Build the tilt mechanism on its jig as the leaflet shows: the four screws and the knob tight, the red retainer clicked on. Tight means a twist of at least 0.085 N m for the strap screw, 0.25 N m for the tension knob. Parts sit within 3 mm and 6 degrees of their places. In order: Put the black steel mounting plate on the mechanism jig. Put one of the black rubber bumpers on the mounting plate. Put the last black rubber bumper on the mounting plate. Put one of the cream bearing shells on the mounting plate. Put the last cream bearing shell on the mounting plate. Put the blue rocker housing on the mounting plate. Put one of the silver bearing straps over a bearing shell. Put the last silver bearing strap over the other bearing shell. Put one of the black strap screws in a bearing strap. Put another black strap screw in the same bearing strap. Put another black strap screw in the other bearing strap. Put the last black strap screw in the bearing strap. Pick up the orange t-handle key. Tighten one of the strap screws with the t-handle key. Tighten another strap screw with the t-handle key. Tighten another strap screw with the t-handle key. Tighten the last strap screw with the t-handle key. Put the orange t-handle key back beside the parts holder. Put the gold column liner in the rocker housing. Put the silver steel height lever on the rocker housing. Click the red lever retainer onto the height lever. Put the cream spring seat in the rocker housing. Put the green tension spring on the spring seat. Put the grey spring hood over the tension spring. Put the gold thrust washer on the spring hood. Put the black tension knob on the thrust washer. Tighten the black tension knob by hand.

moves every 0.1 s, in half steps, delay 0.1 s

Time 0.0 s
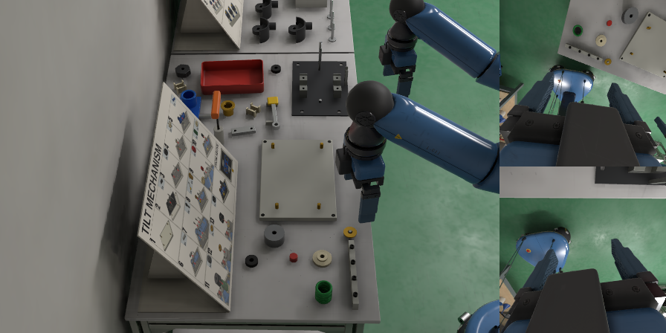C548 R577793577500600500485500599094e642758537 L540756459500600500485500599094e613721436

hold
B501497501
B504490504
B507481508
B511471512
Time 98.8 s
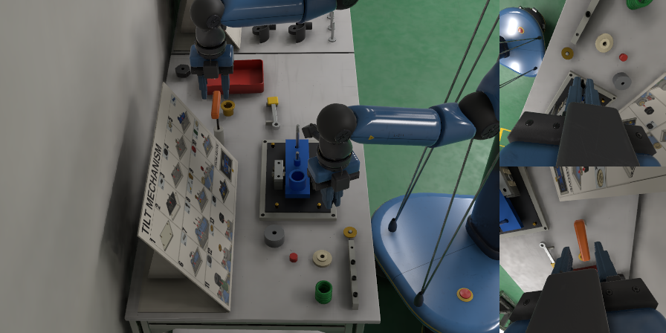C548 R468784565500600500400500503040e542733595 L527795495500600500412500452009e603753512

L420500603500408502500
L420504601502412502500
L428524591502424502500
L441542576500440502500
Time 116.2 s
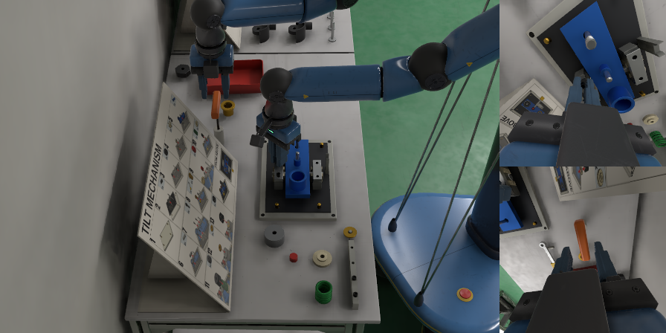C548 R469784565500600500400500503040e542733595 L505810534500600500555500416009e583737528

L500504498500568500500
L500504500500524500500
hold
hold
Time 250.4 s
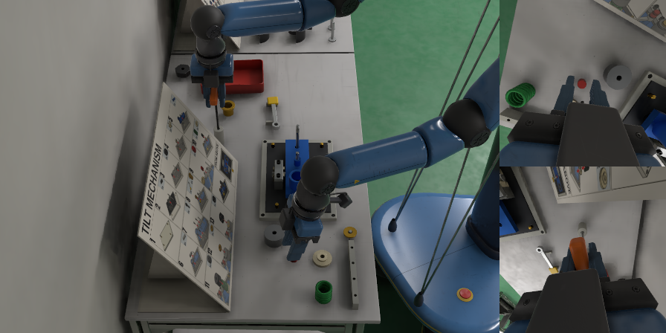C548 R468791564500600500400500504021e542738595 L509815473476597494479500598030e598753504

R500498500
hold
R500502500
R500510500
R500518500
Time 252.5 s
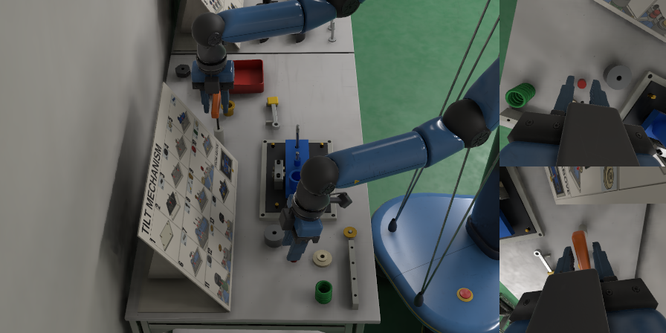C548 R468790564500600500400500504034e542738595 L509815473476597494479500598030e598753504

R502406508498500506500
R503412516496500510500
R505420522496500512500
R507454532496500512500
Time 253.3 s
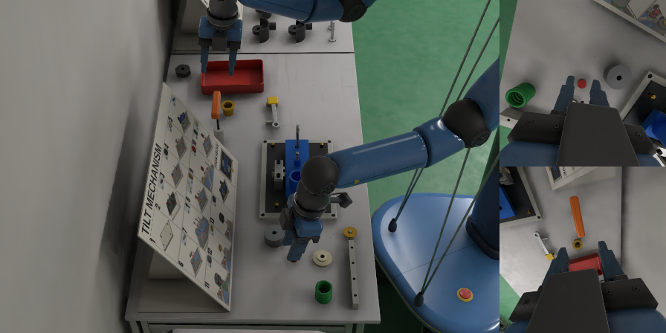C548 R470775576486599496401486504052e548746601 L509815473476597495479500598030e598753504

R510582554502500496500
R510580548504500490500
R508580538504500488500
R505580530504500488500
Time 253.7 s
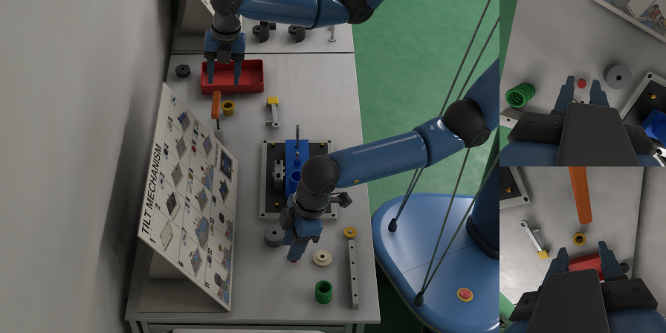C548 R472794587491600498400491504052e553752607 L509815473476597494479500598030e598753504

R505580522504500488500
R503566514502502490500
R502546506502502494500
R500526502500500498500
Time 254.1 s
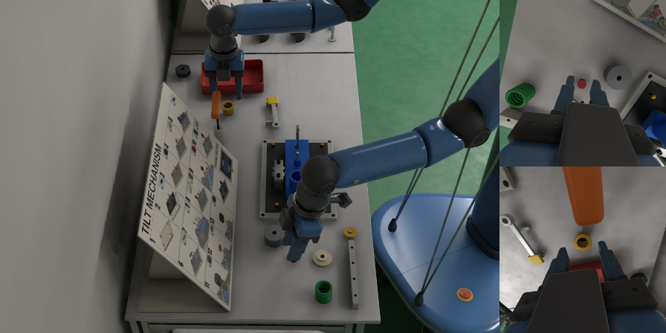C548 R473811591500600500400500504052e551751609 L509815473476597494479500598030e598753504

hold
hold
R502498500
hold
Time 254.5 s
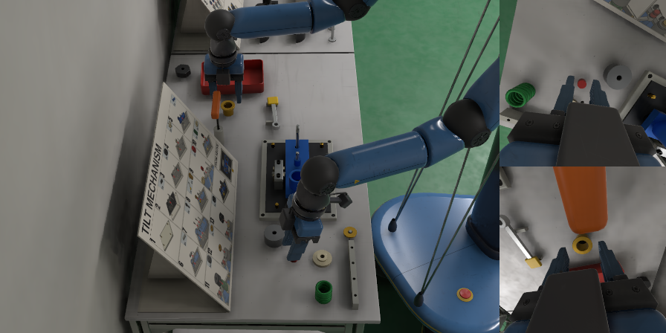C548 R473812591500600500400500504052e551751609 L509815473476597494479500598030e598753504

R502504500
R502512498
R502518498
R500518500
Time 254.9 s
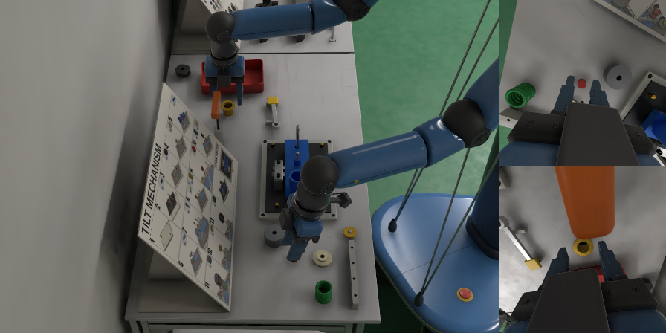C548 R474814591500600500400500504052e551751609 L509815473476597494479500598030e598753504

R500516500
R500512500
R500506500500500500474
hold
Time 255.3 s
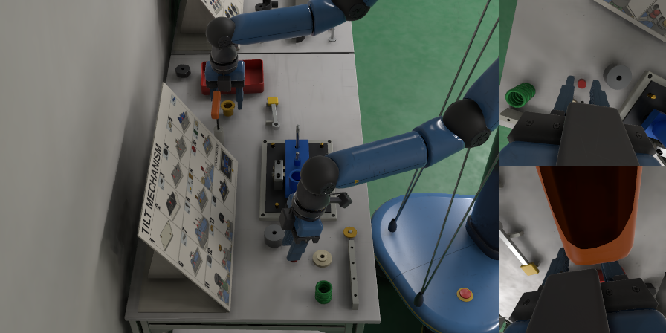C548 R473817591500600500400500504052e551751609 L509815473476597494479500598030e598753504

hold
hold
hold
hold
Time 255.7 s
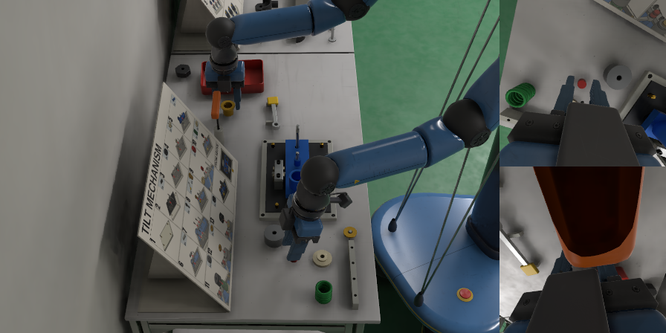C548 R473817591500600500400500504038e551751609 L509815473476597494479500598030e598753504

hold
hold
R500490500
R500474500
R508448494500500504500
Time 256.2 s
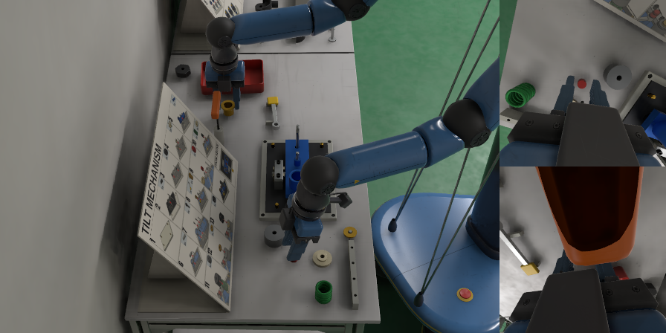C548 R473816591500600500400500504037e551751609 L509815473476597494479500598030e598753504

R521422481500500506500
R540410458498500508500
R563410433496500512500
R576426413494500512500
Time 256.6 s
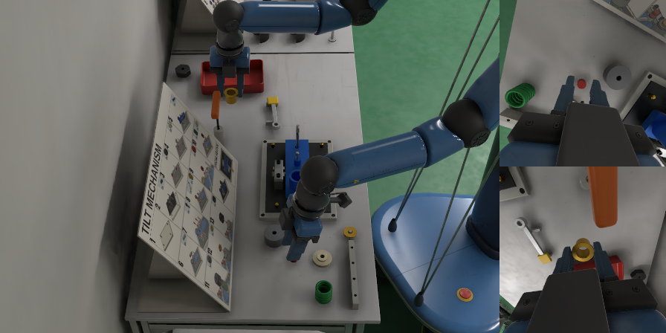C548 R480799584494600499400494504037e560757607 L509815473476597494479500598030e598753504

R578454403494500510500
R574478397494500506500
R571494393494500502500
R565498389494500498500
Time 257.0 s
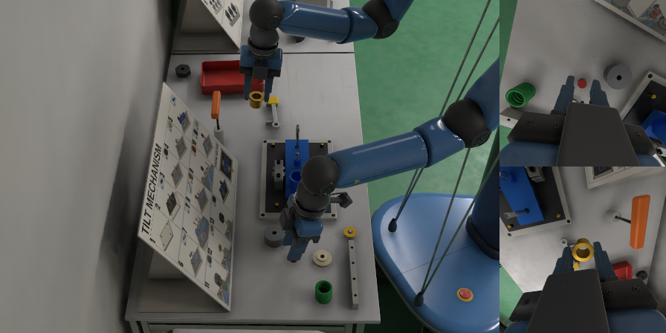C548 R496790563487599494401487505037e570761600 L509815473476597494479500598030e598753504

R559500386498500494500
R553498384500498490500
R547500382503498488500
R539506388506500488500
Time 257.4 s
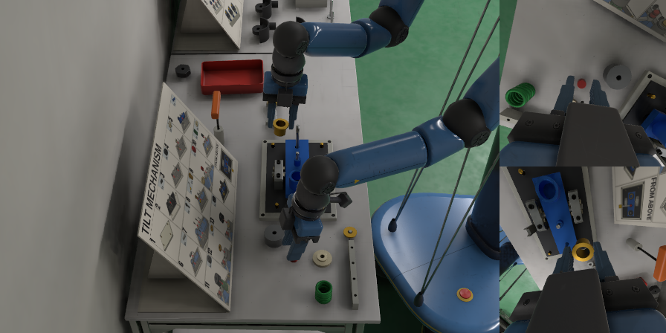C548 R508790541491599494400492504037e571759592 L509815473476597494479500598030e598753504

R530518401508500490500
R521528429506500492500
R511532464504500494500
R504524488
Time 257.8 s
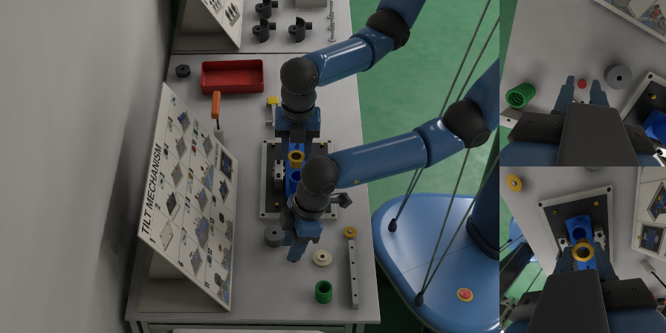C548 R515795519500600500400500504037e568750577 L509815473476597495479500598030e598753504

R500512498
hold
hold
R500500500
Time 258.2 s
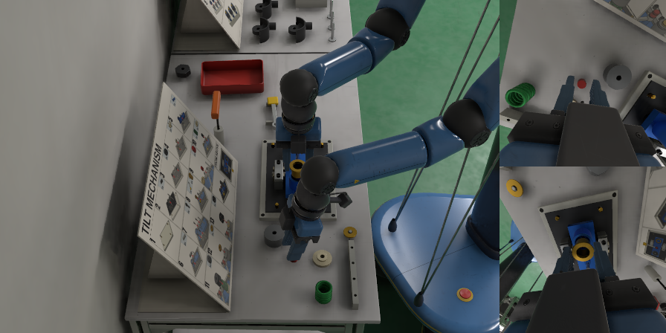C548 R515798518500600500400500504037e568749577 L509815473476597494479500598030e598753504

hold
hold
R502502500
R502504500
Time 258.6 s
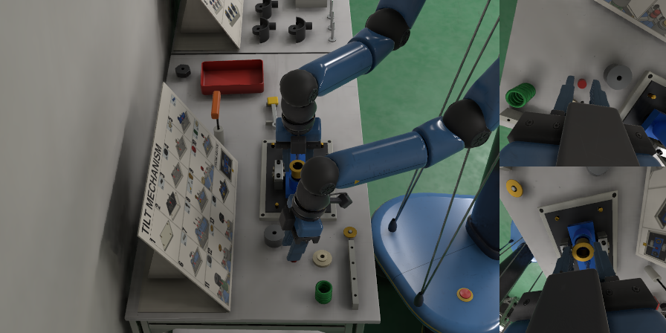C548 R515798518500600500400500504037e568749577 L509815473476597495479500598030e598753504

R502506500
R500510500
R500512500
R500512500
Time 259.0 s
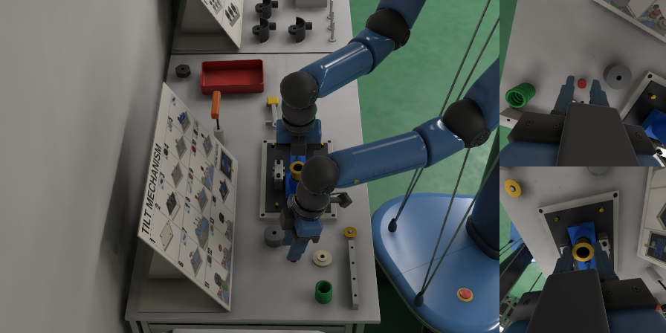C548 R515800518500600500400500504037e568750577 L509815473476597494479500598030e598753504

hold
hold
hold
R500506500
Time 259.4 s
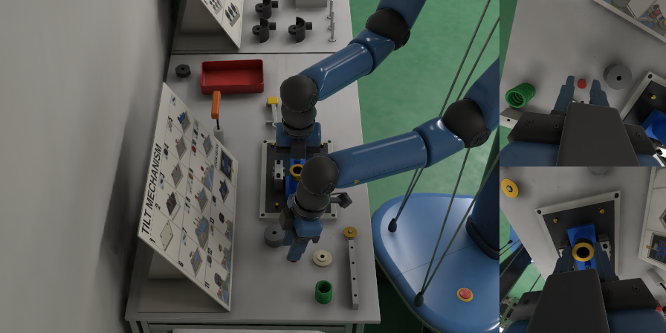C548 R515801518500600500400500504037e568750577 L509815473476597494479500598030e598753504

R500512500
R500514500
R500514500
R502510500
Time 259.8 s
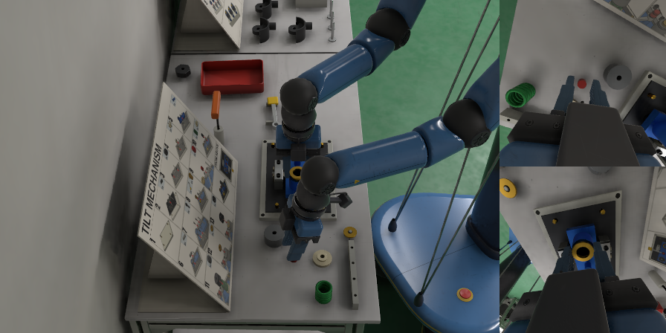C548 R515804518500600500400500504037e568750577 L509815473476597494479500598030e598753504

R502506500500500500514
R500504500500500500508
hold
hold
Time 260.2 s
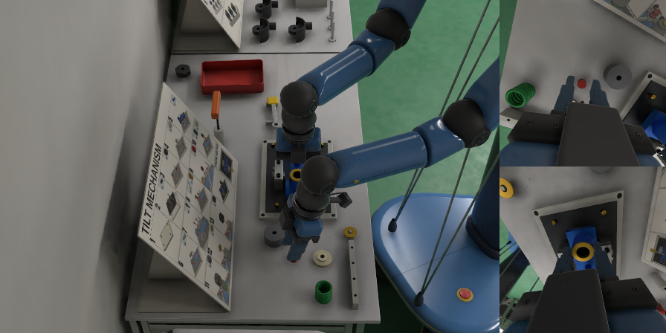C548 R515805518500600500400500504037e568750577 L509815473476597494479500598030e598753504

hold
hold
R500496502
R500482502
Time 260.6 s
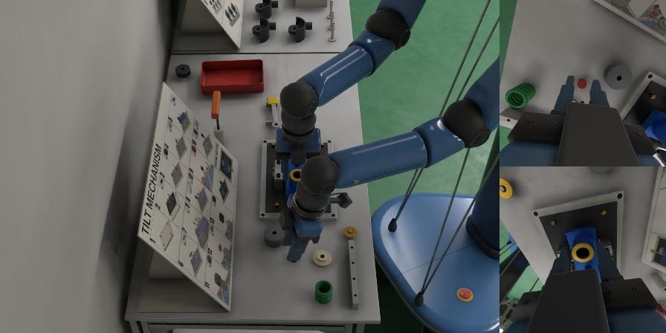C548 R515806518500600500400500504045e568750577 L509815473476597495479500598030e598753504

R496468506500500500479
R479470521498500500500
R458478540496498500500
R441490568494496500500
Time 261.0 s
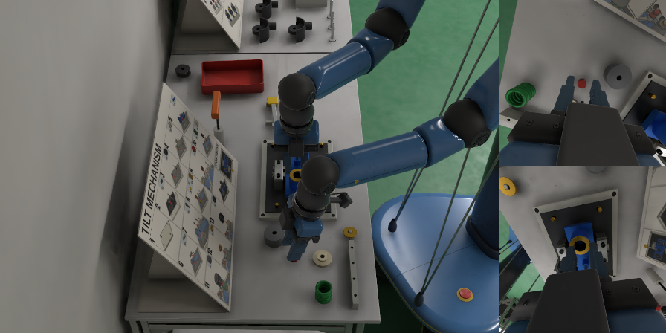C548 R512800521500600499400500504024e566750580 L509815473476597495479500598030e598753504

R430496589492496500500
R438500605490496500500
R453500614488494501500
R475500621488494501500
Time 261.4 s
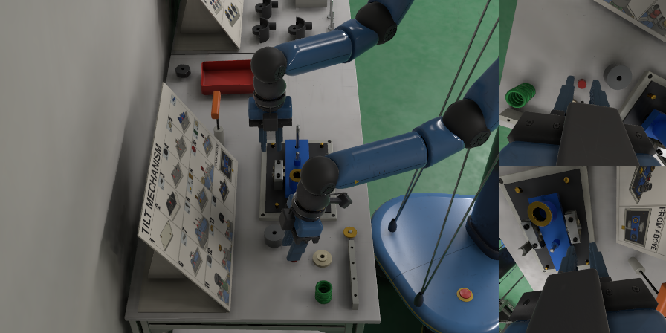C548 R498799542500600492400501500024e563755593 L509815473476597495479500598030e598753504

R495500624488494499500
R515510623490494500500
R529524617492494500500
R534546596494496500500
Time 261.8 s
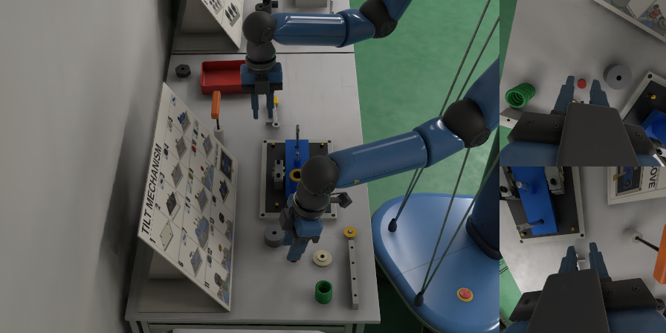C548 R498801569501599483400500495024e571764609 L509815473476597495479500598030e598753504

R531562571496498500500
R520556541
R509540516
R504520504
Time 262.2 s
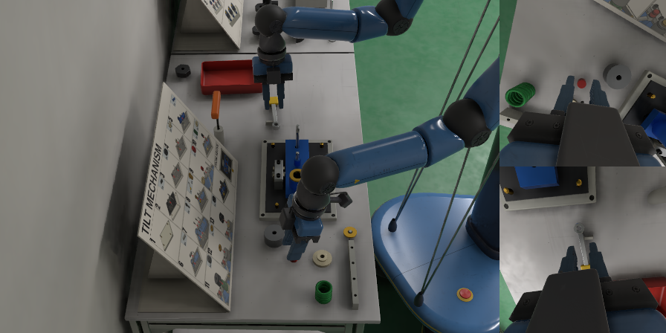C548 R504812582501598480400500494024e579767614 L509815473476597494479500598030e598753504

hold
hold
hold
R498506500500498500500
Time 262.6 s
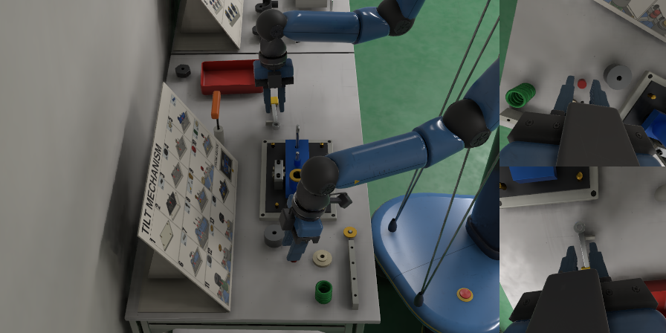C548 R504814583501598480400500494024e580767614 L509815473476597494479500598030e598753504

R498516500500496500500
R498518500
R500518500
R500514500
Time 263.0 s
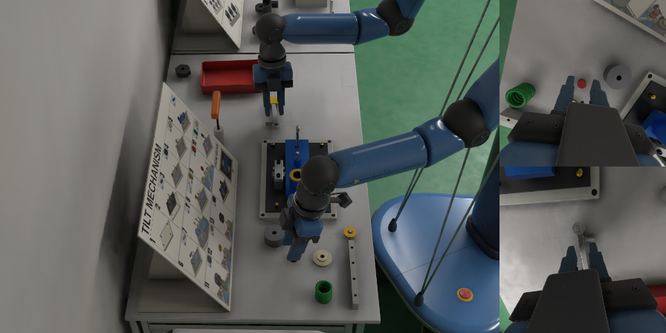C548 R503817583502598480400500492024e579767614 L509815473476597494479500598030e598753504

R500510500500500500476
R500504500
hold
hold
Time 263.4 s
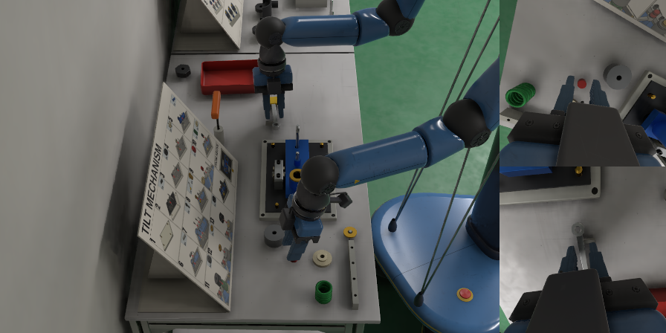C548 R503819583502598480400500492017e579767614 L509815473476597494479500598030e598753504

hold
hold
R500498500
R502484500500502500500
R502464496500506500500
